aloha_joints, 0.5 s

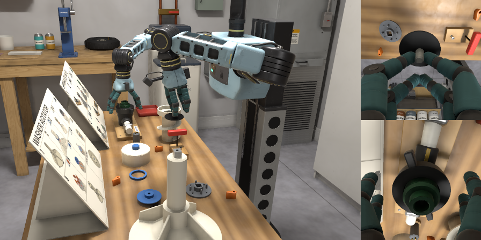R joints 96 33 -100 93 -86 83 47, 495 -120 95, 0 0 -100, -98 -22 0, 112, tips 18 -67 131, 19 66 131, -19 66 131, -19 -67 131. L joints 126 72 -111 112 -67 108 -49, 372 319 230, -21 0 -98, 0 -100 0, 7, tips 19 10 130, 19 -14 131, -19 -7 130, -19 4 130. Torso joints 626. Base. Camera 636 1230 568, -26 -89 -37, -96 27 2
[2.207, 1.248, -1.934, 1.953, -1.164, 1.883, -0.849, 0.06, 0.019, 0.010, 0.130, 0.019, -0.014, 0.131, -0.019, -0.007, 0.130, -0.019, 0.004, 0.130, 1.672, 0.585, -1.753, 1.628, -1.497, 1.442, 0.812, 1.00, 0.018, -0.067, 0.131, 0.019, 0.066, 0.131, -0.019, 0.066, 0.131, -0.019, -0.067, 0.131, 0.626, 0.000, 0.000, 0.000]

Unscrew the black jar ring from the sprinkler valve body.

[2.204, 1.250, -1.936, 1.956, -1.168, 1.878, -0.849, 0.00, 0.019, 0.004, 0.128, 0.019, -0.004, 0.127, -0.019, 0.001, 0.126, -0.019, -0.004, 0.126, 1.686, 0.579, -1.779, 1.621, -1.480, 1.424, 1.844, 1.00, 0.018, -0.067, 0.130, 0.019, 0.066, 0.130, -0.019, 0.066, 0.131, -0.019, -0.067, 0.131, 0.628, 0.000, 0.000, 0.000]
